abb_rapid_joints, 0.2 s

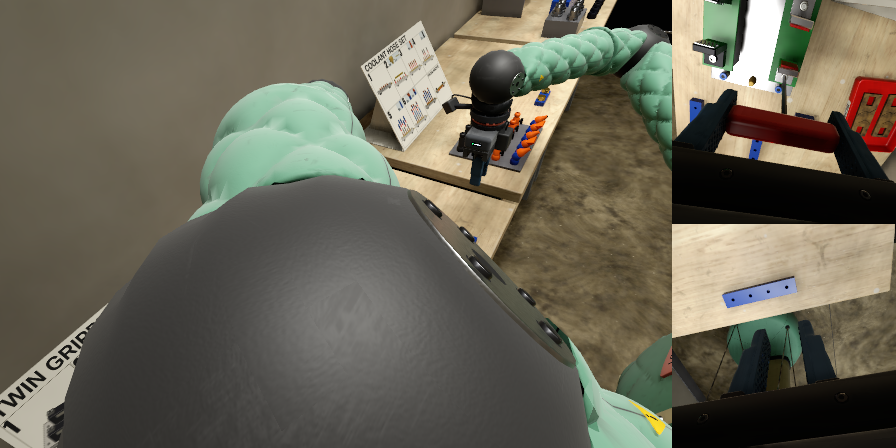R joints 112 65 -87 132 -67 100 -109, 523 -271 219, -1 1 -100, -1 -100 -1, 28. L joints 144 18 -132 103 -42 68 146, 698 6 262, 0 0 -100, 100 1 0, 83. Torso joints 480. Base. Camera 376 408 738, 45 -56 -70, -83 -54 -11
T_ROB_R: MoveAbsJ [112.2,64.8,-87.5,132.2,-67.3,99.8,-109.5], vmax, fine, tool0;
T_ROB_R: g_MoveTo 27.8;
T_ROB_L: MoveAbsJ [143.8,18.2,-131.6,103.3,-41.6,67.6,146.4], vmax, fine, tool0;
T_ROB_L: g_MoveTo 83.1;
Set_torso [479.6];
Set_base [0.0,0.0,0.0];

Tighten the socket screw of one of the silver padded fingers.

T_ROB_L: MoveAbsJ [143.6,18.2,-131.7,103.4,-41.7,67.3,146.4], vmax, fine, tool0;
T_ROB_L: g_MoveTo 60.1;
